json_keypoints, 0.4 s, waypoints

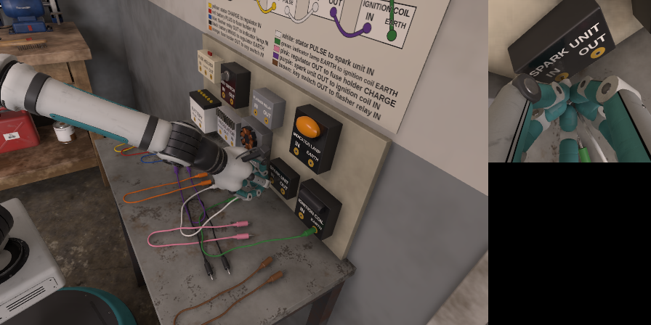R 594 -333 77, 74 -20 -64, -62 17 -77, 10, tips 0 -12 145, 11 -4 144, 9 10 145, -9 10 145, -10 -4 144. Base. Camera 145 -693 553, 59 55 -59, 71 -70 5
{"arm": {"points": [505.0, -308.7, 154.0, 603.2, -335.3, 88.7, 584.7, -330.3, 65.7], "thumb": [0.0, -12.1, 144.5], "index": [10.8, -3.5, 144.0], "middle": [9.1, 10.2, 144.8], "ring": [-8.7, 9.9, 144.9], "little": [-10.5, -3.6, 143.8]}, "base": [0.0, 0.0, 0.000]}

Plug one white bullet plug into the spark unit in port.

{"arm": {"points": [509.6, -309.1, 155.0, 604.0, -335.7, 85.2, 591.6, -332.2, 69.9], "thumb": [0.0, -11.0, 143.8], "index": [8.3, -2.6, 142.4], "middle": [5.2, 7.1, 142.4], "ring": [-5.0, 6.9, 142.5], "little": [-8.4, -3.1, 142.6]}, "base": [0.1, 0.0, 0.000]}
